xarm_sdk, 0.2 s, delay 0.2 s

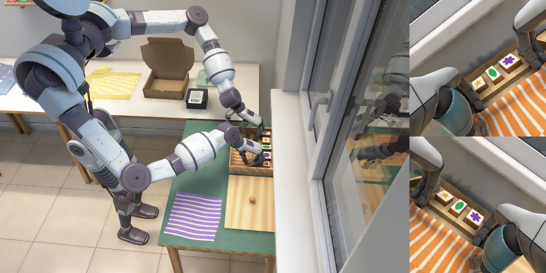R 752 27 41, -1 2 -100, 98 21 -1, 21, tips 22 37 153, 30 79 154, 6 79 155. L 733 209 42, 1 2 -100, -100 -5 -1, 21, tips 21 -37 153, 29 -79 154, 6 -79 154. Camera 837 -1026 1270, -20 68 -71, 97 23 -5
right.set_servo_cartesian([752.3, 26.6, 41.1, -179.4, -1.3, 102.1])
right.set_gripper_position(151)
right.move_thumb(21.6, 37.3, 153.3)
right.move_index(29.8, 78.6, 154.5)
right.move_middle(5.9, 78.9, 154.7)
left.set_servo_cartesian([732.8, 208.6, 41.5, -179.6, 0.8, -87.0])
left.set_gripper_position(150)
left.move_thumb(21.4, -37.3, 153.0)
left.move_index(29.4, -78.6, 154.5)
left.move_middle(6.0, -78.9, 154.2)

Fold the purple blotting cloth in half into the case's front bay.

right.set_servo_cartesian([752.2, 26.8, 42.7, -179.5, -1.3, 102.1])
right.set_gripper_position(146)
right.move_thumb(21.5, 37.9, 153.4)
right.move_index(29.8, 78.8, 154.7)
right.move_middle(6.0, 79.2, 154.7)
left.set_servo_cartesian([732.7, 208.3, 41.4, -179.6, 0.8, -87.0])
left.set_gripper_position(148)
left.move_thumb(21.4, -37.5, 153.0)
left.move_index(29.4, -78.1, 154.4)
left.move_middle(6.1, -78.7, 154.1)
